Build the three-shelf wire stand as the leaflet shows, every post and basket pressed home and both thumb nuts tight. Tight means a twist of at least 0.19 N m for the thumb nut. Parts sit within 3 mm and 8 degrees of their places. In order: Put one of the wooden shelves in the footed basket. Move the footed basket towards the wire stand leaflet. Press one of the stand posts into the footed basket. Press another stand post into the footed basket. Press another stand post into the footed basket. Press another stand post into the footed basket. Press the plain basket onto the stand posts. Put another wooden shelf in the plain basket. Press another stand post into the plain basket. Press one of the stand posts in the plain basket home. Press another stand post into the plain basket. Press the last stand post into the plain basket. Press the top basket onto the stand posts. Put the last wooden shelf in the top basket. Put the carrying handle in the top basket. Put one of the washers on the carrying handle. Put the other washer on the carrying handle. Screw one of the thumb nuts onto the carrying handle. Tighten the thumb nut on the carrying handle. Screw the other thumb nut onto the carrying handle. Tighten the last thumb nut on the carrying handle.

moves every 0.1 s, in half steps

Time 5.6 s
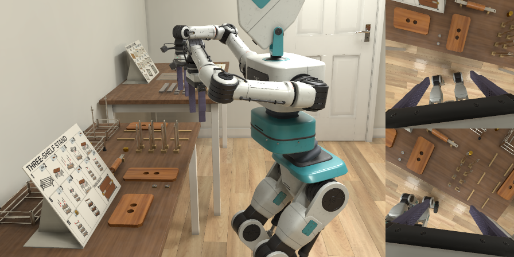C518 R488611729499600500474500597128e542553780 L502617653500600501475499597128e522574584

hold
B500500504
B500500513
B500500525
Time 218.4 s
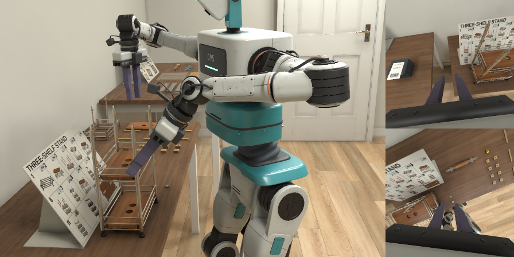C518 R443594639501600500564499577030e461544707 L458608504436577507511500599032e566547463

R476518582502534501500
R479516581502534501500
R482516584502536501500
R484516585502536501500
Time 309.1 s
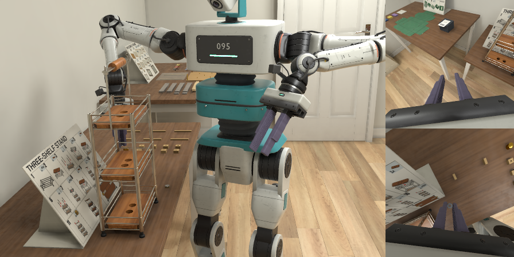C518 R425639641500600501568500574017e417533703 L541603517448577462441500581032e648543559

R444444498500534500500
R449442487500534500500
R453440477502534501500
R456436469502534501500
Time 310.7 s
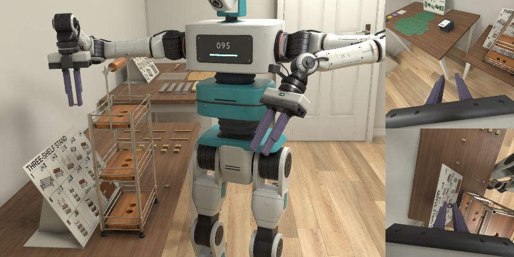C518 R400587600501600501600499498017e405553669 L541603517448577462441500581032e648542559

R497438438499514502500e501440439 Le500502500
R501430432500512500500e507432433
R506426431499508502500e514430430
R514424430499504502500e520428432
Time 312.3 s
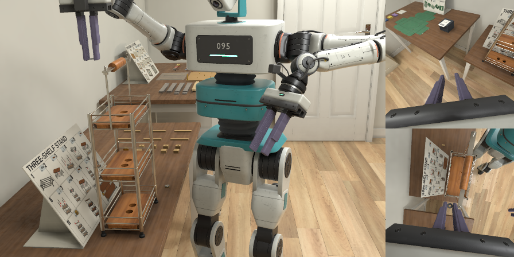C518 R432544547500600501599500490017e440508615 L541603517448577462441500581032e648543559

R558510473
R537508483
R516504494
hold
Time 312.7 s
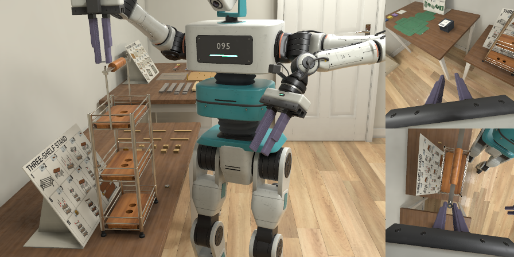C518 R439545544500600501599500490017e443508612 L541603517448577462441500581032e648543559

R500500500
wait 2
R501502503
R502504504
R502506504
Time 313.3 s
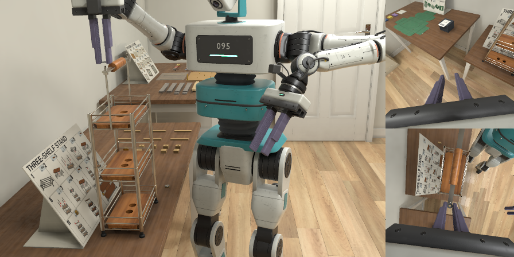C518 R439545544500600501599500490017e442508613 L541603517448577462441500581032e648543559

R501506503
R501506503
hold
hold
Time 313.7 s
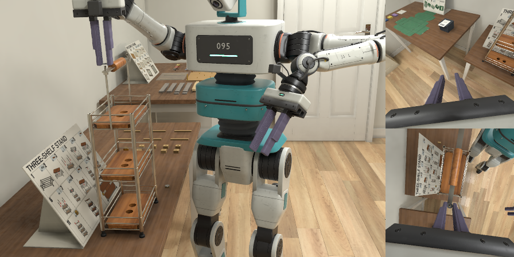C518 R440547545501600501599500490017e441508614 L541603517448577462441500581032e648543559

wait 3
R500502500
R498502499
R498504499
R498504499
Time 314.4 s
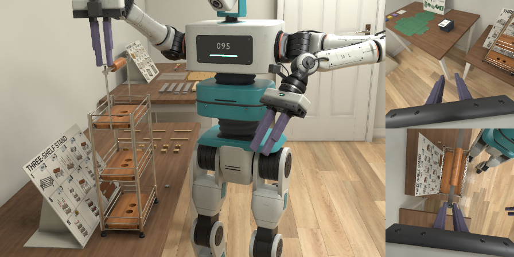C518 R439547545501600501599500490017e440508614 L541603517448577462441500581032e648543559

R499504502
R499506502
R500506500e498494506
R500500500e500500500
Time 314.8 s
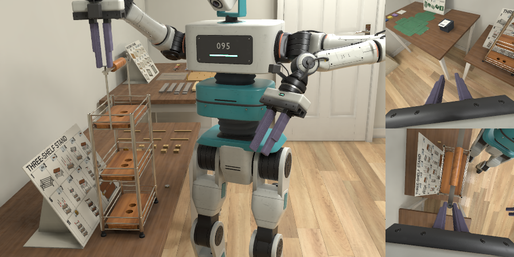C518 R439548545500600501599500490017e440508614 L541603517448577462441500581032e648543559

hold
hold
hold
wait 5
R501500498
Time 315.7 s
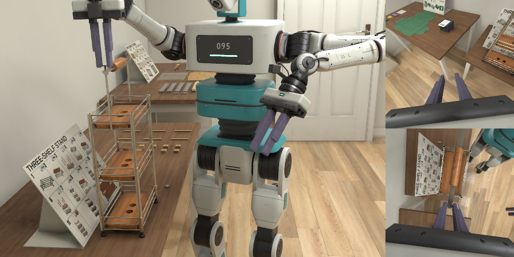C518 R439548545501600501599500490017e440509614 L541603517448577462441500581032e648543559

hold
hold
R499504497
R499506497
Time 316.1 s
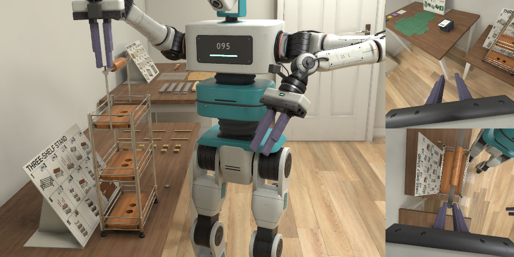C518 R439548544501600501599500490017e440509614 L541603517448577462441500581032e648543559

R501508498
R501508498
R500506500
R498506499
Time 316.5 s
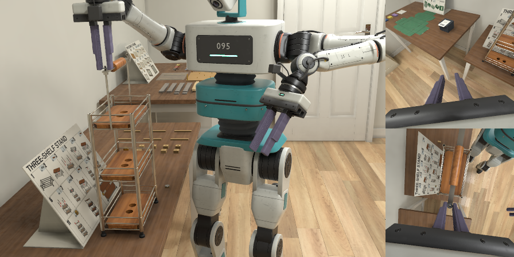C518 R439550544500600501599500490017e439509614 L541603517448577462441500581032e648543559

hold
R501502498
hold
hold
R501502498500500500513
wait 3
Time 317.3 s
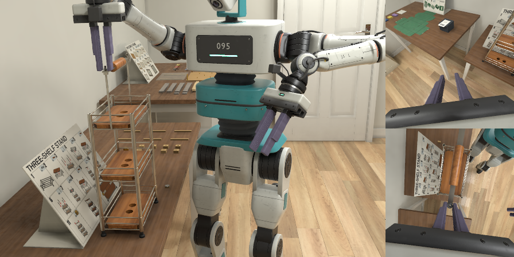C518 R439550544500600501599500490017e439509614 L541603517448577462441500581032e648543559

hold
hold
hold
hold
R500484500
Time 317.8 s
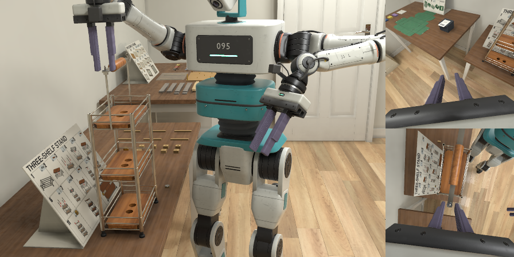C518 R439550544501600501599500490030e439510614 L541603517448577462441500581032e648543559

R496468502500500500505
R480454509
R459450519
R434468529500502500500
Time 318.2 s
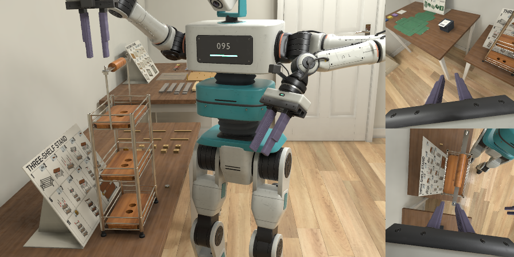C518 R434540547501600501599499490035e443507613 L541603517448577462441500581032e648543559

R414492538
R404508546499500502497e454500542
R407518552499500502500
R423532558
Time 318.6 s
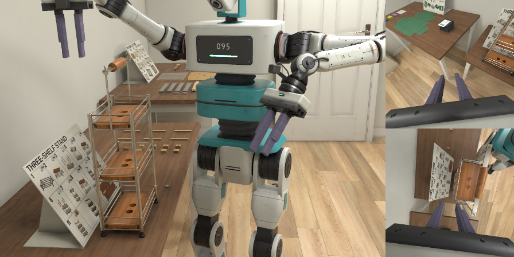C518 R414543557500600500599500489035e434507621 L541603517448577463441500581032e648543559

R437550562
R454562565
R467568567
R475570569
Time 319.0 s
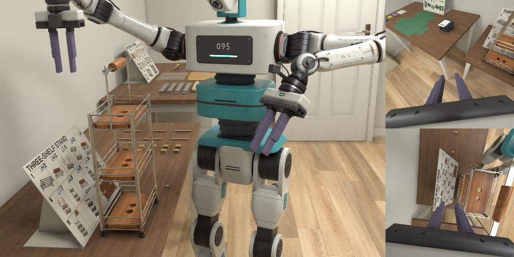C518 R404557572500600500599500489032e419513639 L541603517448577463441500581032e648543559

R478574569
R479574570
R482572569e470538576
R486572567501496498500
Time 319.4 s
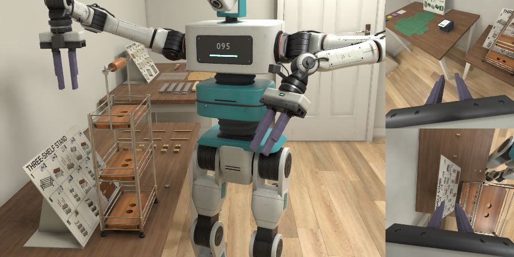C518 R400573587500600500599500489032e410522657 L541603517448577463441500581032e648543559

R490574567501494498500
R494576569501490498500
R499576568500486500500
R508576569500482500500
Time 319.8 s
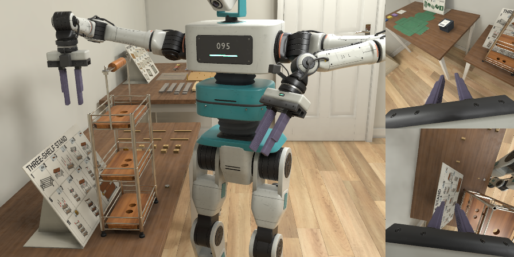C518 R399589602500600500600500498032e407533674 L541603517448577463441500581032e648543559

R516576567501478498500
R519576567501476498500
R520576565500472500500
R523576564500470500500
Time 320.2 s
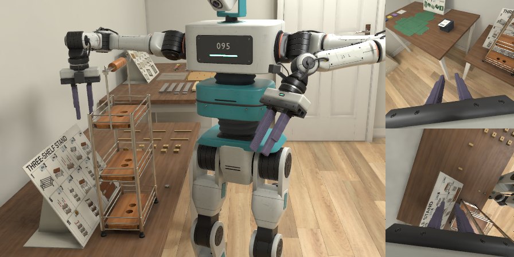C518 R404606616500600500598500518032e409545689 L541603517448577463441500581032e648543559

R525574566501470498500
R527574565503472499500
R530574562500472500500e534550562
R531574563500470500500 Le500500500
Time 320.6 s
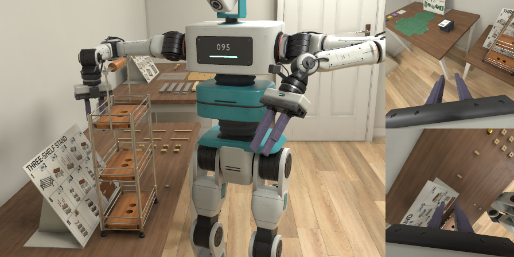C518 R410623630500600500592500539032e415556703 L541604517448577463441500581032e648543559

R531574563500470500500e545540560
R537574554501468498500
R543576544501466498500e531506537
R552570531500466500500e513476520
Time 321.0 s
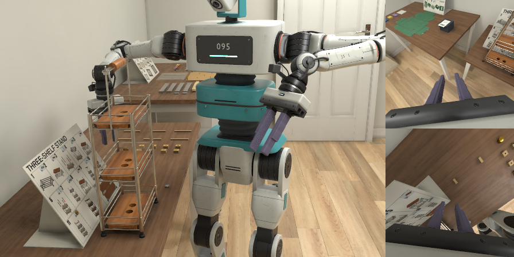C518 R418639641500600500580500561032e424561714 L541603517448577462441500581032e648543559

R560566517500466500500e494460498 Le500500500
R569560506500464500500e474462474
R574552495500464500500e460462451 Le500494500
R582550486501464498500
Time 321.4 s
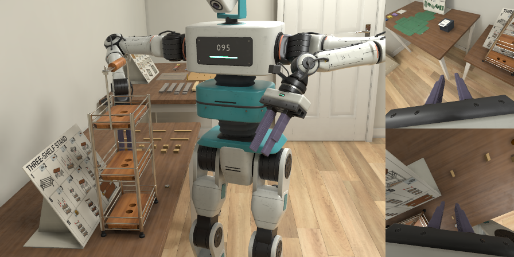C518 R434652642499600501560500580032e419553710 L541603517448577462441500581032e648544559

R580542475498466499500
R583546474500466500500
R584548473500466500500
R584548473499464497500
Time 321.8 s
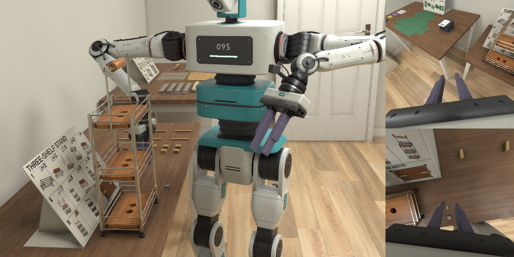C518 R452662636499600501537500593032e408556687 L541603517448577462441500581032e648543559

R582546476499464497500e484552383
R577546476500466500500
R571550474500470500500
R550552482500480500500
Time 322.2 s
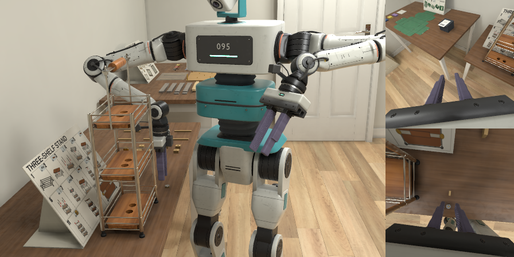C518 R467673631499600501514499599032e407569661 L541603517448577462441500581032e648542559

R524550492498490499500
R508538498499496497500
R502524501
R502512501
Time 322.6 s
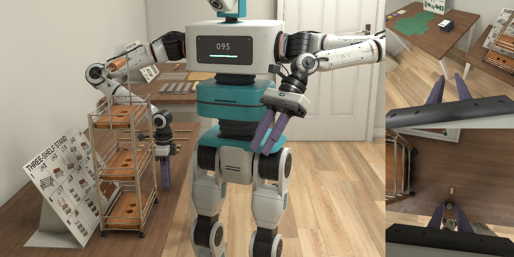C518 R469680630500600501511499599032e409575655 L541603517448577462441500581032e648543559

hold
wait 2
R498500499500500500497
hold
hold
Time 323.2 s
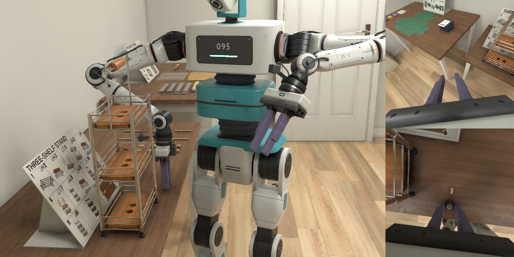C518 R469680630500600501511499599029e409575655 L541603517448577462441500581032e648543559

hold
R499500502500500500497
hold
R502500501500500500497
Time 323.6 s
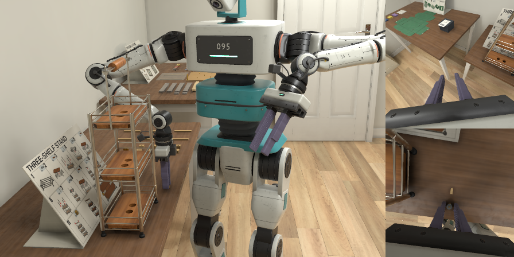C518 R469680630500600501511499599023e409575656 L541603517448577462441500581032e648543559

hold
R500500500500500500497
hold
R500500500500500500497
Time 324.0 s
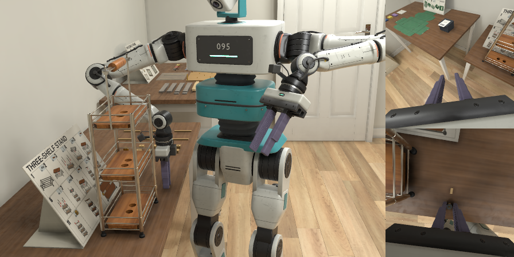C518 R469680630500600501511499599018e409575656 L541603517448577462441500581032e648543559

hold
R500500500500500500497
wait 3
Re502504508
R501500498e504516527
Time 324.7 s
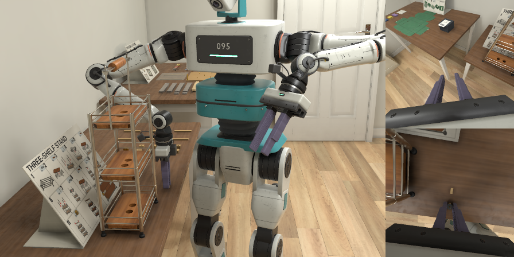C518 R469680630500600501511499599017e409575656 L541603517448577463441500581032e648542559

Re506524539
Re508524543
Re509524541
Re510524540
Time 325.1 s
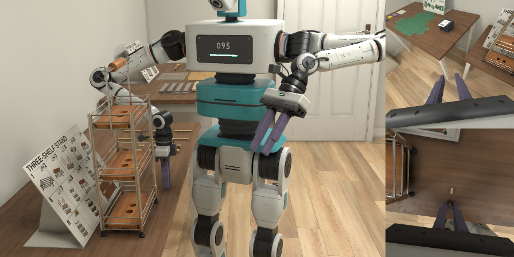C518 R469680630500600501511499599017e411580665 L541603517448577463441500581032e648542559

Re511524538
Re512522536
Re515522536
Re515522536
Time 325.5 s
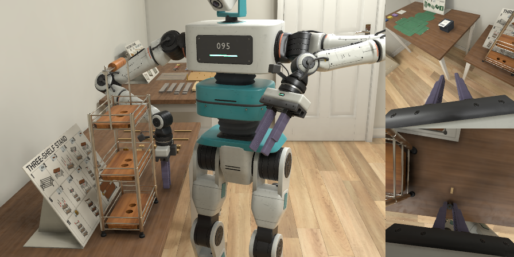C518 R470680630500600501511499599017e414586673 L541603517448577462441500581032e648542559

Re516522534
Re517522532
R500496500e517518530
R499484502
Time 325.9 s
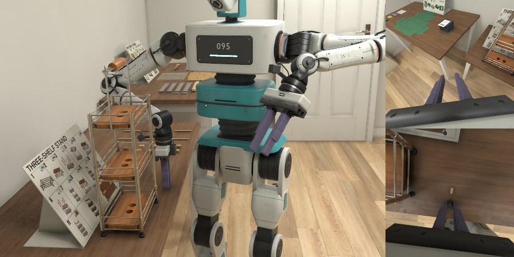C518 R469680630500600501511499599017e417590680 L541603517448577463441500581032e648542559

R493468503499502502500
R474448507499510502500
R455436514500520500500
R437440521500528500500
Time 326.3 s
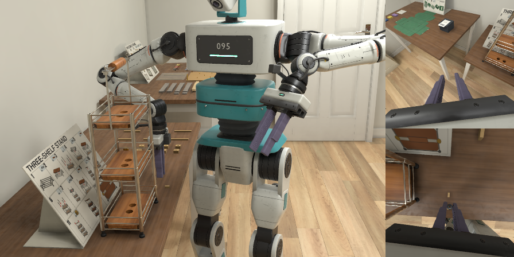C518 R462668633500600500522500598017e414581684 L541603517448577462441500581032e648542559

R426448524500534500500
R420452525500536500500
R419454527500536500500
R421454528500536500500
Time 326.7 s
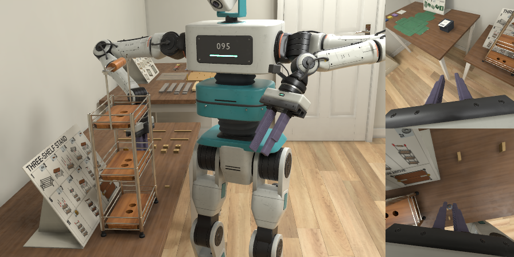C518 R445658638500600500547500588017e411558694 L541603517448577462441500581032e648542559

R422452529500536500500
R425450525500536500500
R426446519500536500500
R434442515500536500500
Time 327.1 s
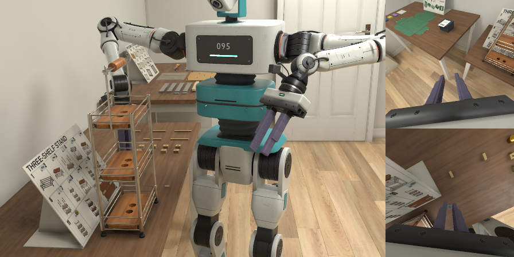C518 R429646643500600500569500572017e416535702 L541603517448577462441500581032e648542559

R441438507500534500500
R447434502500534500500
R456428495501536498500
R467422488501536498500
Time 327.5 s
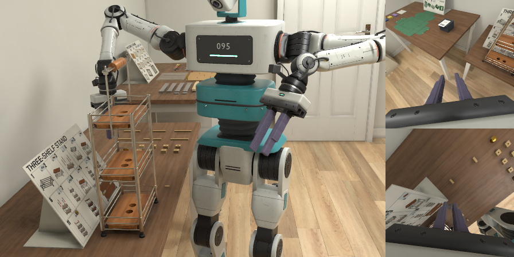C518 R418631643501600500586500551017e422524706 L541603517448577462441500581032e648542559

R475418484502536501500
R481412478502536501500e513494513
R485406476500536500500
R487404473500536500500
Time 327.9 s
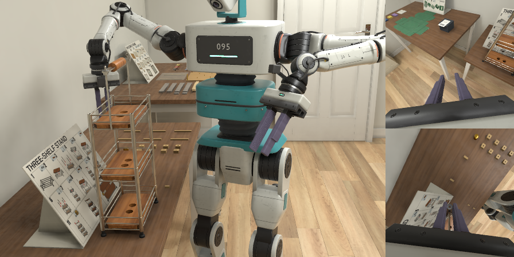C518 R414611638500600500597500526017e426521709 L541603517448577462441500581032e648543559

R487404473500536500500
R488404474501534498500
R490404475501530498500
R495404471500526500500
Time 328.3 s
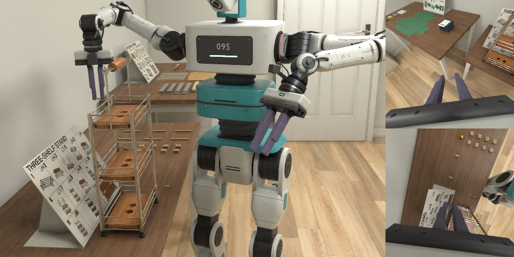C518 R412589632500600500600500502017e425521707 L541603517448577462441500581032e648543559

R504404467502522501500
R511404464503518499500
R514406464501514498500
R519408462500508500500
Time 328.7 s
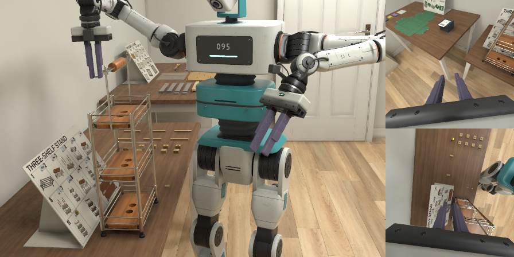C518 R415568625500600500599500490017e423513699 L541603517448577462441500581032e648543559

R526410462500504500500
R532412461
R537414460
R548422457e528446456
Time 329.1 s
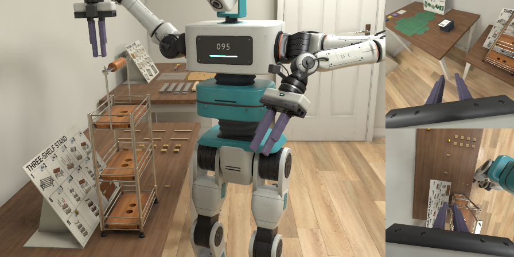C518 R422549616500600501599500489017e430498690 L541603517448577462441500581032e648543559

R561434456
R574460455e526462460
R583486456e509480460
R581506462e493496462
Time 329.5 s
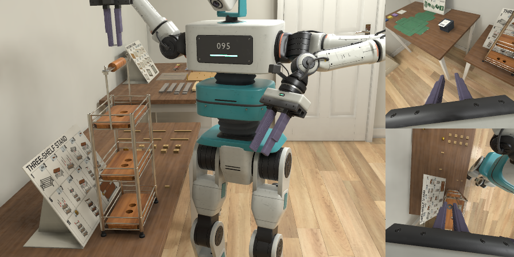C518 R439541606500600501599500489017e435490680 L541603517448577462441500581032e648542559

R567518469
R539520484
R513516494
R500510500
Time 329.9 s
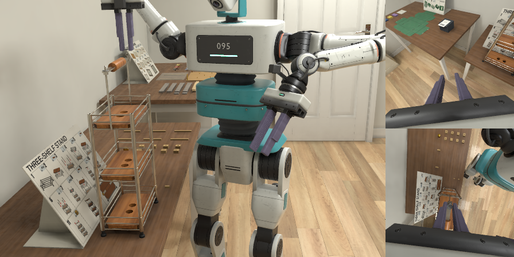C518 R446545603500600501599500489017e435489676 L541603517448577462441500581032e648542559

hold
hold
hold
R500502500
R500504500e491506499
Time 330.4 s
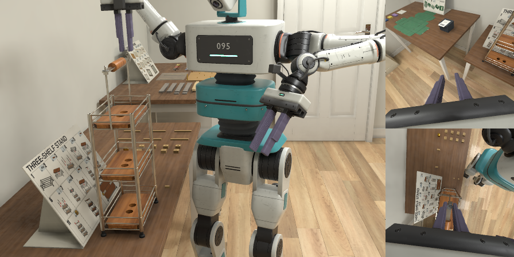C518 R446545603500600500599500489017e435489677 L541603517448577462441500581032e648542559

R501506498
R501508498e488510497
hold
R500504500e486512496
